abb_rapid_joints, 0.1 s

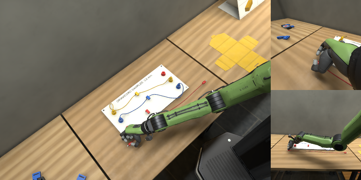R joints 20 16 71 -47 66, 647 -312 30, 43 31 -85, 58 -82 0, 10, tips 17 29 106, 18 65 107, 7 43 74, -10 40 66. Torso joints 759. Base. Camera 684 17 1104, -16 -48 -86, -91 41 -6
MoveAbsJ [20.0,15.7,71.4,-46.7,66.3], vmax, fine, tool0;
g_MoveTo 9.6;
Set_thumb [17.2,29.4,106.0];
Set_index [17.7,64.6,107.5];
Set_middle [6.6,43.3,74.1];
Set_ring [-9.9,40.4,66.1];
Set_torso [759.4];
Set_base [0.0,0.0,0.0];

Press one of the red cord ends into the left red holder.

MoveAbsJ [20.1,15.6,70.8,-46.1,66.2], vmax, fine, tool0;
g_MoveTo 9.8;
Set_thumb [17.3,29.2,105.9];
Set_index [17.0,64.7,107.4];
Set_middle [6.5,43.4,73.6];
Set_ring [-9.9,40.4,65.4];
Set_base [-0.2,0.0,0.0];
